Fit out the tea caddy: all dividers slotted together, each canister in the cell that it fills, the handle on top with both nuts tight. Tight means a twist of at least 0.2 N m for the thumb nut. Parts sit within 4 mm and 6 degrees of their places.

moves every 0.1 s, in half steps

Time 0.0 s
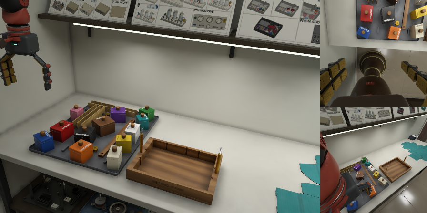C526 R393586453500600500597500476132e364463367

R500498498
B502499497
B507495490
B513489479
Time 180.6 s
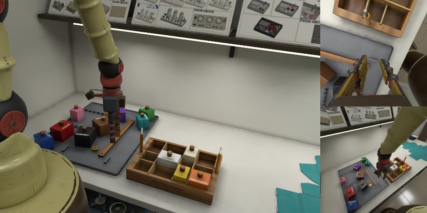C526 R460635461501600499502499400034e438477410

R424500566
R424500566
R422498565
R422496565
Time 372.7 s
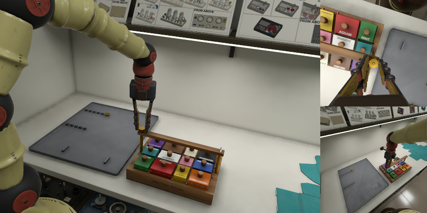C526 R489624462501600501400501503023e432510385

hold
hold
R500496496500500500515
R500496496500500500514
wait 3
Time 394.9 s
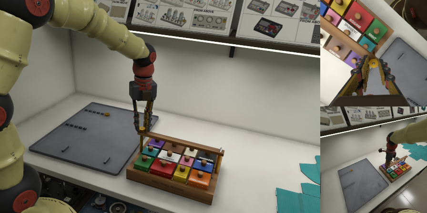C526 R489624462501600501404501472023e432510385

R500496498500570500500
R500496498500538500500
hold
hold
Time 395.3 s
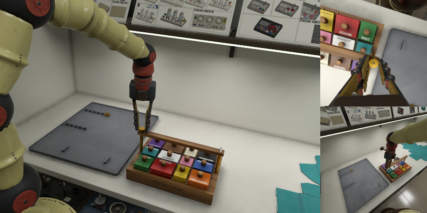C526 R489624462501600500400501504023e432510385

hold
R500498498500500500514
hold
hold
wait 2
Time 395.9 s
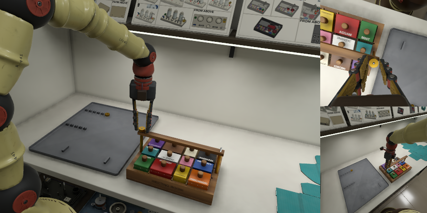C526 R490624462501600500400501504034e433511385

R498496496
hold
hold
hold
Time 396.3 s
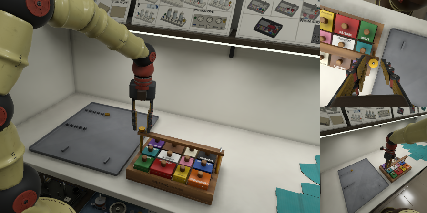C526 R489624462501600500400501504037e432510385

hold
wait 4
R500496496500486500500
R500496496500462500500
R500498496500442500500
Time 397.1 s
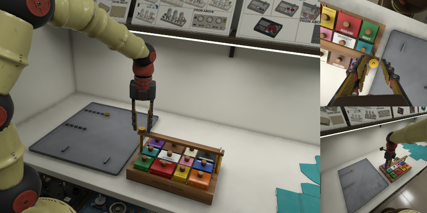C526 R489624462501600500400501493037e432510385

R500498498500434500500
R500498498500432500500
R500496498500432500500
R500496496502434500500
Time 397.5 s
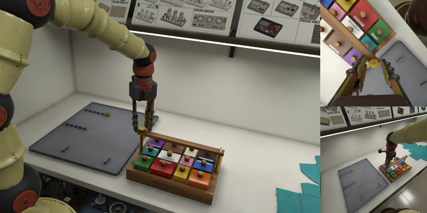C526 R490624462501600500414501448037e433510385

R500496496502434500500
R500496496500434500500
R500498498500434498500
R500498498500434498500
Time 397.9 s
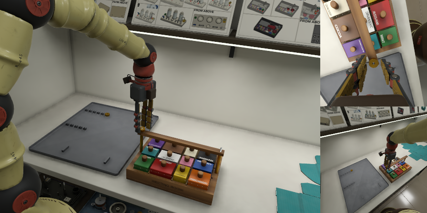C526 R490624462501600501446502416037e432510385

R498498496500432500500
R498496496500432500500
R500496498500434500500
R500496498500434500500
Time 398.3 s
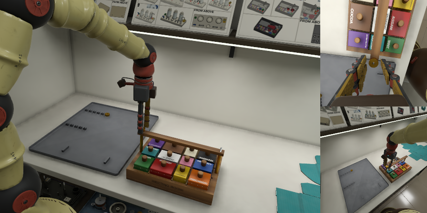C526 R489624462500600502490502401037e432510385

R500496498500434500500
R500498496500434500500
R500498496500434498500
R500498496500432498500
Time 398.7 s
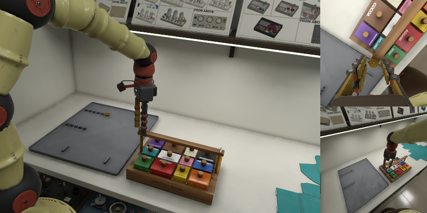C526 R490624462500600501535501406037e433510385

R498496496500432500500
R500496496500434500500
R500496498500434500500
R500498498500434500500
